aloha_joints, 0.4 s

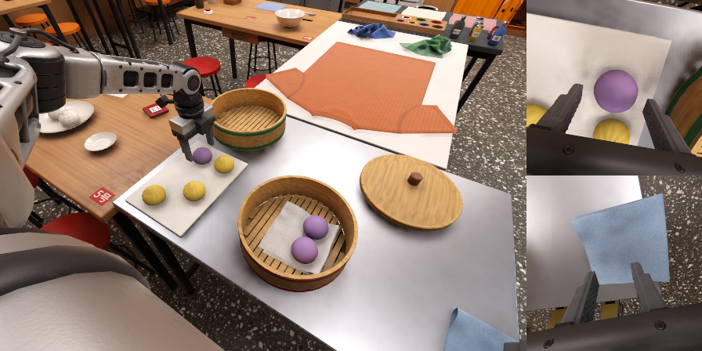R joints 82 72 -107 121 -99 62 53, 343 -261 876, 2 17 -99, -6 -98 -17, 40. L joints 79 60 -107 63 97 -65 -91, 470 480 835, -1 0 -100, 100 -7 -1, 74. Torso joints 449. Base. Head 32 48. Camera 107 42 1321, 57 35 -74, 53 -85 0
[1.380, 1.052, -1.861, 1.108, 1.696, -1.129, -1.595, 0.67, 1.435, 1.251, -1.867, 2.113, -1.735, 1.089, 0.931, 0.37, 0.449, 0.000, 0.000, 0.000, 0.557, 0.839]

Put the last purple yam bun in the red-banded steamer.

[1.316, 1.018, -1.853, 1.054, 1.706, -1.078, -1.615, 0.67, 1.435, 1.251, -1.867, 2.113, -1.735, 1.089, 0.931, 0.37, 0.449, 0.000, 0.000, 0.000, 0.555, 0.838]
